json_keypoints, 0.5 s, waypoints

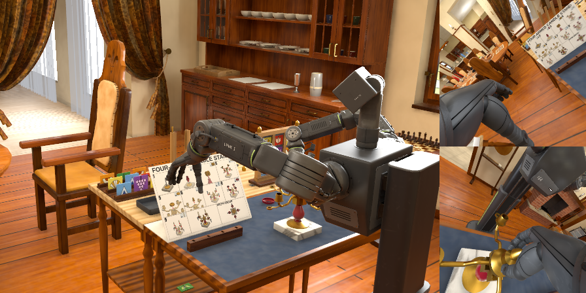R 443 -243 201, 0 -1 -100, -77 64 0, 24, tips 13 21 105, 20 58 105, 6 57 105, -8 34 55, -18 33 50. L 341 455 404, 0 0 -100, -100 0 0, 81, tips 13 10 103, 18 -89 104, 3 -90 105, -11 -90 102, -24 -88 86. Base. Camera -657 1361 918, 67 -69 -28, -71 -70 3
{"right": {"points": [442.8, -242.4, 321.2, 459.7, -257.5, 201.3, 425.6, -229.1, 201.1], "thumb": [12.9, 20.8, 104.6], "index": [19.6, 58.2, 105.0], "middle": [5.7, 57.3, 105.2], "ring": [-8.4, 33.7, 55.2], "little": [-18.0, 32.7, 50.2]}, "left": {"points": [341.7, 454.7, 524.2, 291.1, 454.6, 404.3, 391.7, 454.6, 404.1], "thumb": [12.6, 10.4, 103.3], "index": [17.7, -89.1, 104.2], "middle": [3.4, -89.6, 105.2], "ring": [-10.6, -90.1, 102.1], "little": [-23.7, -87.9, 85.7]}, "base": [0.0, 0.0, 0.000]}

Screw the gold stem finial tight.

{"right": {"points": [442.4, -241.5, 320.4, 444.9, -255.3, 200.5, 440.5, -229.0, 200.3], "thumb": [13.0, 28.9, 103.0], "index": [19.9, 55.3, 104.2], "middle": [4.8, 52.7, 104.4], "ring": [-8.8, 33.9, 54.9], "little": [-17.3, 32.7, 49.5]}, "left": {"points": [341.5, 455.0, 524.1, 291.0, 454.9, 404.2, 391.6, 454.9, 404.0]}, "base": [0.0, -0.1, 0.000]}
